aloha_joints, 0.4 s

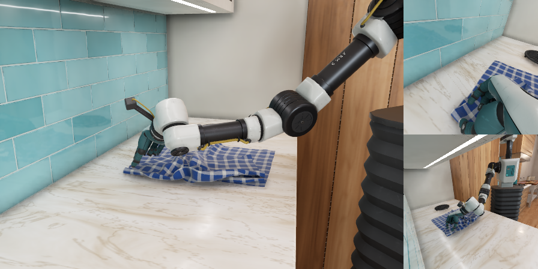R joints 34 20 52 -33 -75 121, 543 -559 43, 42 -28 -87, -44 -89 7, 16, tips 16 25 124, 16 69 125, 6 43 73, -10 41 65, -21 39 59. Torso joints 459. Camera 825 321 376, -47 -84 -27, -87 49 0
[0.592, 0.343, 0.903, -0.572, -1.314, 2.117, 0.17, 0.016, 0.025, 0.124, 0.016, 0.069, 0.125, 0.006, 0.043, 0.073, -0.010, 0.041, 0.065, -0.021, 0.039, 0.059, 0.459]

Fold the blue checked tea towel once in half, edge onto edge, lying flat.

[0.603, 0.329, 0.812, -0.600, -1.248, 2.169, 0.24, 0.015, 0.020, 0.125, 0.015, 0.073, 0.126, 0.006, 0.043, 0.074, -0.010, 0.041, 0.066, -0.021, 0.039, 0.060, 0.459]
